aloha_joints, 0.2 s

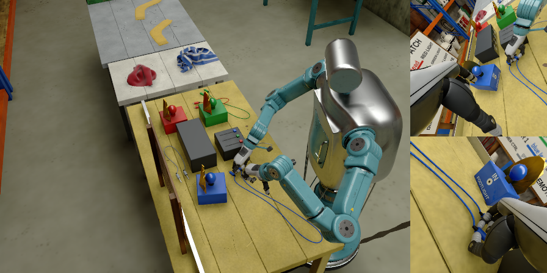R joints 45 24 -64 105 20 -64 28, 485 -22 796, 12 -2 -99, 78 62 9, 2, tips 18 34 105, 19 58 108, 6 44 68. L joints 57 56 -27 120 80 -86 3, 461 240 1031, 0 0 -100, -71 71 0, 72, tips 15 12 123, 15 -105 124, 6 -43 74. Torso joints 280. Base. Camera 639 1074 2159, 0 -70 -71, -100 6 -6
[0.986, 0.985, -0.470, 2.097, 1.397, -1.497, 0.059, 0.75, 0.015, 0.012, 0.123, 0.015, -0.105, 0.124, 0.006, -0.043, 0.074, 0.789, 0.418, -1.109, 1.829, 0.348, -1.116, 0.497, 0.02, 0.018, 0.034, 0.105, 0.019, 0.058, 0.108, 0.006, 0.044, 0.068, 0.280, 0.000, 0.000, 0.000]

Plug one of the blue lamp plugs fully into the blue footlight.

[0.986, 0.986, -0.469, 2.098, 1.397, -1.497, 0.059, 0.75, 0.015, 0.012, 0.123, 0.016, -0.106, 0.124, 0.006, -0.043, 0.074, 0.795, 0.419, -1.106, 1.839, 0.355, -1.129, 0.496, 0.00, 0.018, 0.037, 0.104, 0.020, 0.052, 0.106, 0.006, 0.044, 0.065, 0.280, 0.000, 0.000, 0.000]
